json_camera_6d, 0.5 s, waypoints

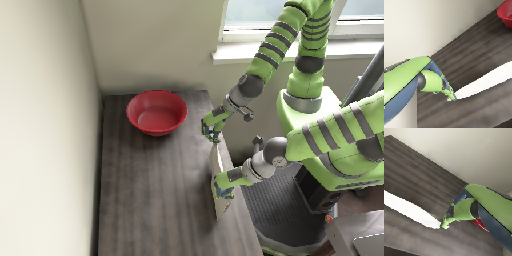R 79 43 992, 1 67 74, -99 9 -7, 0, tips 16 26 146, 17 38 143, 6 35 77. L 106 209 842, 0 67 74, 99 -9 8, 0, tips 16 -26 147, 16 -40 143, 6 -37 70. Camera 1703, 7 -68 -73
{"right": {"position": [0.079, 0.043, 0.992], "rotation": [0.118, 0.732, -0.671, -0.993, 0.093, -0.073], "gripper": 0.000, "thumb": [0.016, 0.026, 0.146], "index": [0.017, 0.038, 0.143], "middle": [0.006, 0.035, 0.077]}, "left": {"position": [0.106, 0.209, 0.842], "rotation": [-0.116, -0.738, 0.665, 0.993, -0.087, 0.077], "gripper": 0.000, "thumb": [0.016, -0.026, 0.147], "index": [0.016, -0.040, 0.143], "middle": [0.006, -0.037, 0.070]}}

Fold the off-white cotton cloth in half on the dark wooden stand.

{"right": {"position": [0.088, 0.035, 0.985], "rotation": [0.117, 0.734, -0.669, -0.993, 0.095, -0.069], "gripper": 0.000, "thumb": [0.015, 0.045, 0.146], "index": [0.018, 0.023, 0.134], "middle": [0.007, 0.035, 0.074]}, "left": {"position": [0.115, 0.202, 0.836], "rotation": [-0.116, -0.739, 0.664, 0.993, -0.089, 0.074], "gripper": 0.000, "thumb": [0.016, -0.046, 0.146], "index": [0.018, -0.026, 0.135], "middle": [0.007, -0.037, 0.068]}}
